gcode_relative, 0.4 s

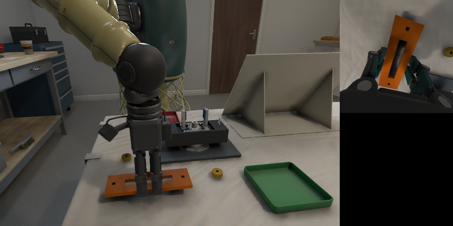R 794 -414 42, 0 0 -100, -92 38 0, 57. Base. Camera 1126 -552 334, -80 47 -37, 51 86 -1

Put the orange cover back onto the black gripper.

G91 G1 X-4.5 Y10.6 Z60.8 A0.0 B0.0 C0.0 S46.4
